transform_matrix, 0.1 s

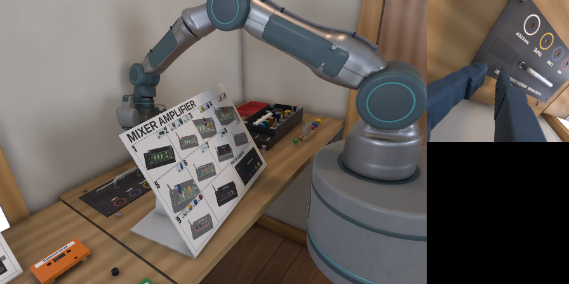R 690 180 857, -10 30 -95, -30 90 31, 18. Base. Camera -46 691 1282, 58 -69 -43, -78 -62 -7
matrix: -0.949 -0.299 -0.100 0.690 -0.315 0.902 0.296 0.180 0.002 0.312 -0.950 0.857; gripper: 0.018
base: 0.000 0.000 0.000

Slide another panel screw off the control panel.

matrix: -0.967 -0.241 -0.087 0.696 -0.256 0.912 0.319 0.168 0.002 0.331 -0.944 0.839
base: 0.000 0.000 -0.001
